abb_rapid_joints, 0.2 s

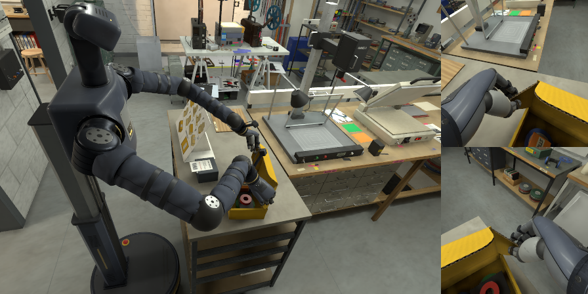R joints 69 33 -92 88 32 -73 136, 647 -157 1063, 33 33 -89, 55 -83 -10, 2, tips 14 40 125, 22 58 126, 1 57 126, -12 50 121, -27 52 109. L joints 68 29 -87 77 35 -59 114, 691 132 1063, 22 -40 -89, -76 -64 10, 3, tips 14 -39 124, 19 -56 127, 3 -56 125, -13 -49 121, -28 -51 109. Torso joints 919. Base. Camera 261 -765 1860, 20 75 -63, 98 -20 8
T_ROB_R: MoveAbsJ [69.5,32.6,-92.1,88.3,31.8,-73.5,136.1], vmax, fine, tool0;
T_ROB_R: g_MoveTo 2.0;
T_ROB_R: Set_thumb [13.7,40.1,124.5];
T_ROB_R: Set_index [21.7,57.5,125.9];
T_ROB_R: Set_middle [0.9,56.8,126.4];
T_ROB_R: Set_ring [-12.3,49.6,121.4];
T_ROB_R: Set_little [-27.1,51.8,109.4];
T_ROB_L: MoveAbsJ [67.9,29.3,-86.9,77.0,35.2,-58.7,113.9], vmax, fine, tool0;
T_ROB_L: g_MoveTo 2.5;
T_ROB_L: Set_thumb [14.0,-38.8,123.7];
T_ROB_L: Set_index [19.1,-56.4,126.8];
T_ROB_L: Set_middle [3.0,-56.2,125.4];
T_ROB_L: Set_ring [-12.8,-49.0,121.0];
T_ROB_L: Set_little [-27.6,-51.1,109.4];
Set_torso [919.1];
Set_base [0.0,0.0,0.0];

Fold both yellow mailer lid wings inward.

T_ROB_R: MoveAbsJ [69.5,33.7,-92.4,89.6,31.8,-70.0,132.6], vmax, fine, tool0;
T_ROB_R: g_MoveTo 3.6;
T_ROB_R: Set_thumb [13.7,37.7,124.5];
T_ROB_R: Set_index [21.8,57.4,124.9];
T_ROB_R: Set_middle [1.0,59.1,126.3];
T_ROB_R: Set_ring [-12.3,51.9,121.4];
T_ROB_R: Set_little [-27.2,54.1,109.4];
T_ROB_L: MoveAbsJ [68.0,30.3,-87.2,77.9,37.0,-55.0,108.7], vmax, fine, tool0;
T_ROB_L: g_MoveTo 2.9;
T_ROB_L: Set_thumb [14.0,-36.4,123.7];
T_ROB_L: Set_index [19.0,-56.3,126.4];
T_ROB_L: Set_middle [3.0,-58.5,125.4];
T_ROB_L: Set_ring [-12.8,-52.3,121.1];
T_ROB_L: Set_little [-27.7,-54.4,109.4];
Set_base [-0.1,0.0,0.0];
